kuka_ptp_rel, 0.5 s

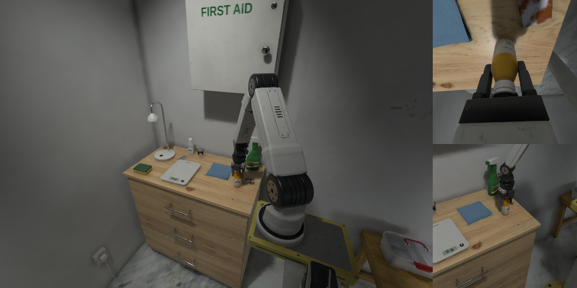R joints 57 41 113 0 26 33, 333 -338 898, 0 0 -100, -100 -1 0, 41. Camera 146 396 1475, 35 -82 -46, -92 -39 0

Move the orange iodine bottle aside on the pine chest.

PTP_REL {A1 3.09, A2 -7.66, A3 13.15, A4 -0.01, A5 -5.48, A6 -3.07}
GRIP(34.3)
